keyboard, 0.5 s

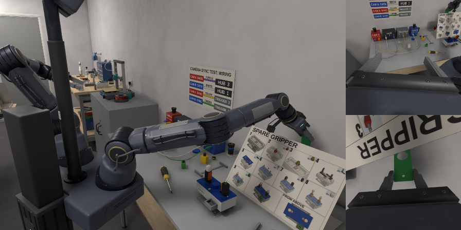R 564 369 876, 71 70 12, -17 0 99, 48. L -512 213 1221, 87 43 23, 23 5 -97, 110. Base. Camera 1497, 0 30 95, 100 0 0

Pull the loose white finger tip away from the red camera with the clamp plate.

R> d1 f11 w1 x10
